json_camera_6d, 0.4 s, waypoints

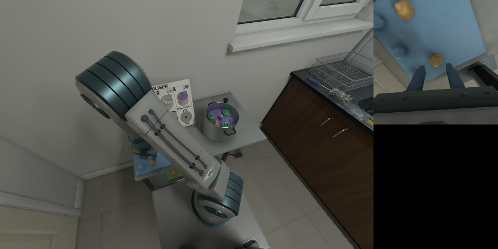R -197 177 760, 0 61 79, 99 9 -6, 42. Base. Head -18 52. Camera 781, 0 -61 -79
{"arm": {"position": [-0.197, 0.177, 0.760], "rotation": [0.110, -0.789, 0.605, 0.994, 0.090, -0.063], "gripper": 0.042}, "base": [0.000, 0.000, 0.000], "head": [-0.316, 0.915]}

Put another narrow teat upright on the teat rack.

{"arm": {"position": [-0.199, 0.202, 0.794], "rotation": [0.110, -0.788, 0.606, 0.994, 0.090, -0.065], "gripper": 0.042}, "base": [0.000, 0.000, 0.000], "head": [-0.317, 0.915]}
